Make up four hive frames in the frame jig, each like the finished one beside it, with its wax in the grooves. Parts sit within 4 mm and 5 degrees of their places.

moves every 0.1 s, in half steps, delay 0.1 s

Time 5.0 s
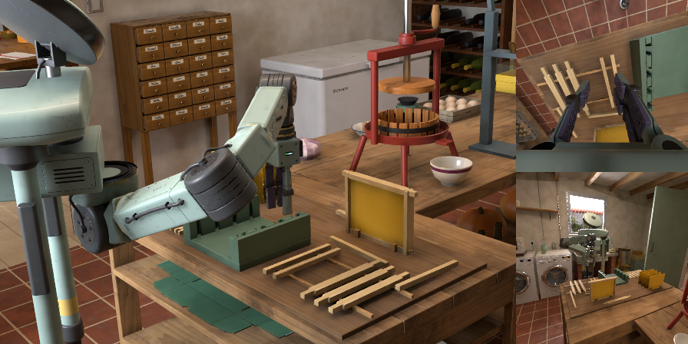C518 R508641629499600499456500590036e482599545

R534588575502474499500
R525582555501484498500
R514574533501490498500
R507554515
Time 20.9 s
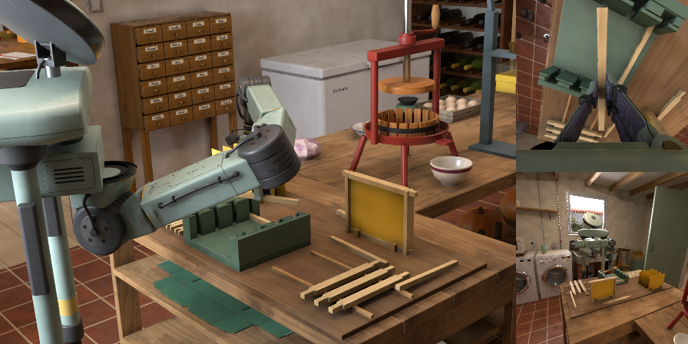C518 R495649673500600500554500584011e501599584

R481516535500538500500e510512539
R487526527500530500500
R491532517502518499500
R494532508502508499500
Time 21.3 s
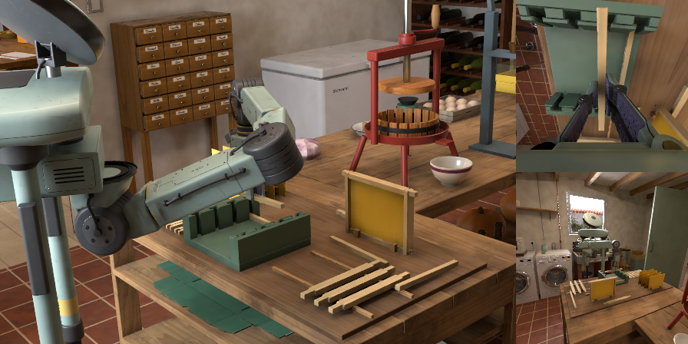C518 R491652681500600499576501565011e503601592

R499526502
R500514500
R499506498500500500500
R499502498
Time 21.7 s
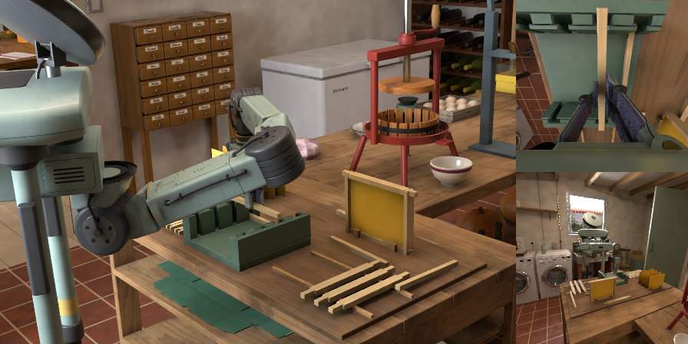C518 R490658682500600500578500563011e504603593

hold
hold
hold
R502502501
R502506501
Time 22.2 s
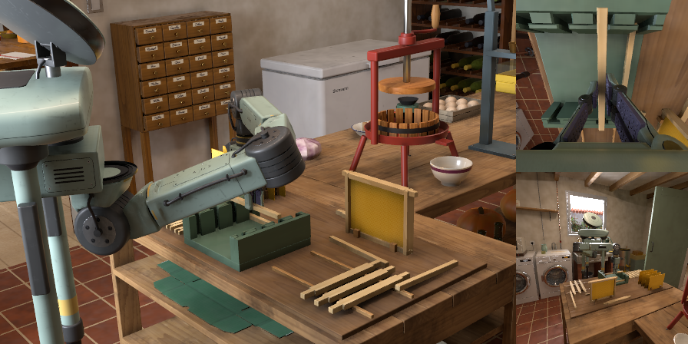C518 R490658682500600500578500562011e504603593

R502508499
R500510500
R500510500
R500512500
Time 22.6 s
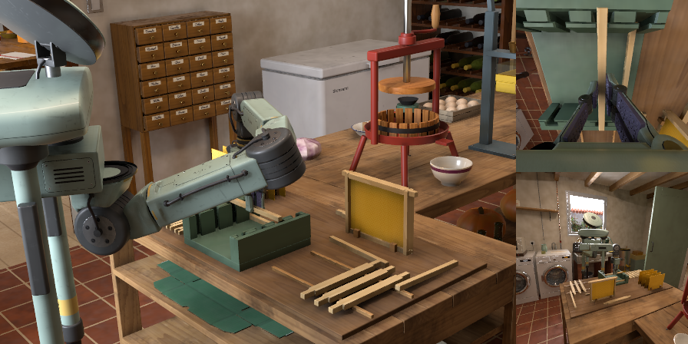C518 R490660682500600500578500563011e504604593

R500508500
R500504500
hold
hold
R499510498
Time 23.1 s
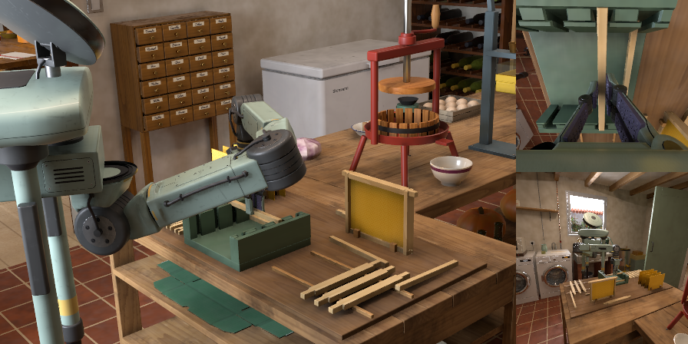C518 R490661682500600500578500562011e505604593

R501522498
R501534498
R499542498
R501544498
